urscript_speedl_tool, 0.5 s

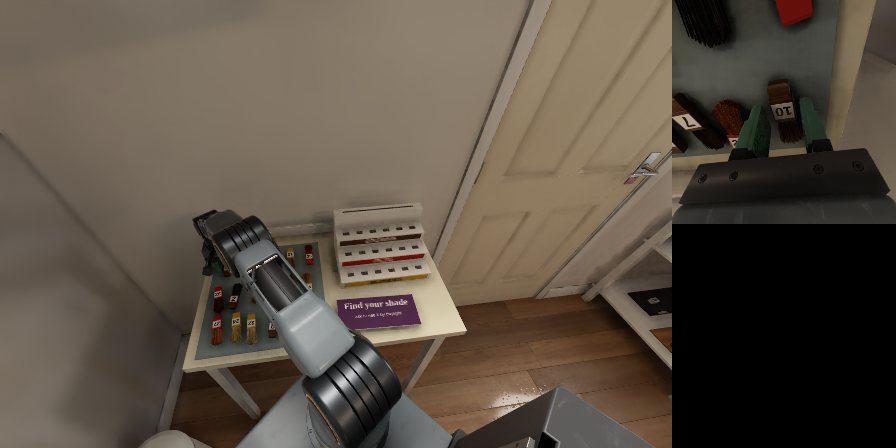R -374 755 577, 1 100 -2, -98 0 -18, 36. Base. Head -48 44. Camera 783, 0 70 72, 100 0 0

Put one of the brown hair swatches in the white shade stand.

speedl(in_tool([0.000, 0.001, 0.019, 0.00, 0.01, 0.00]), a=5)
rq_move(217)
set_base([0.000, 0.000, 0.000])
set_head([0.00, 0.00])
